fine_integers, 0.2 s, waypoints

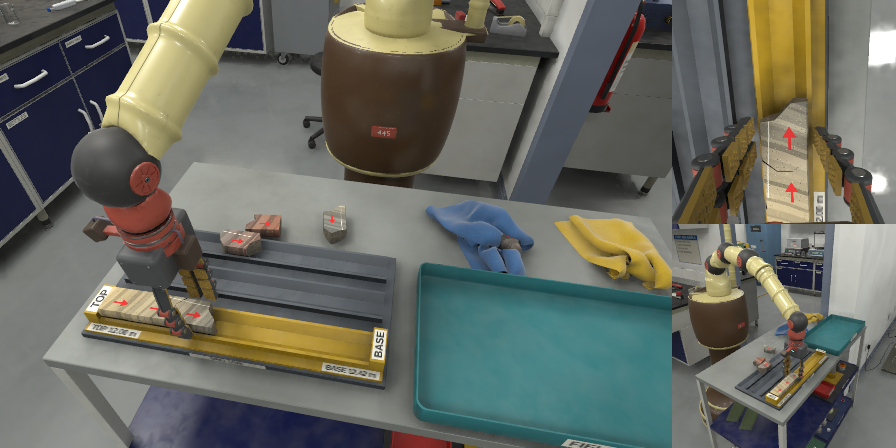R 764 -255 60, -10 3 -99, 99 -3 -10, 58. Base. Camera 1110 5 583, -74 -9 -67, -15 99 3
76352,-25540,5959,-21841,-21248,767,5780,0,0,0

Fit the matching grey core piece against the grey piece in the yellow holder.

76383,-25520,5957,-21840,-21260,762,6415,9,-8,0
